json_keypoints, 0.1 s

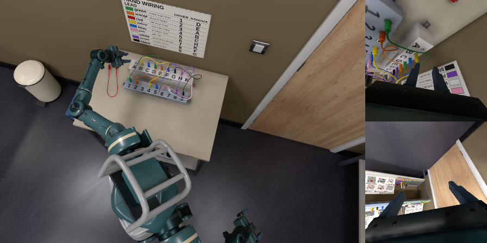R 410 -329 99, 71 0 -71, 0 100 0, 110. L 231 764 166, 69 16 -71, 9 95 31, 32. Base. Camera 95 -113 1344, 19 30 -93, 89 -46 3
{"right": {"points": [325.0, -329.5, 183.4, 410.2, -394.2, 98.6, 409.7, -264.2, 98.6]}, "left": {"points": [148.7, 744.7, 251.6, 233.5, 789.1, 174.6, 228.5, 739.8, 158.4]}, "base": [0.0, 0.0, 0.000]}

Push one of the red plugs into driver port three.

{"left": {"points": [139.4, 738.6, 248.8, 220.2, 794.6, 175.1, 214.2, 748.4, 151.8]}}
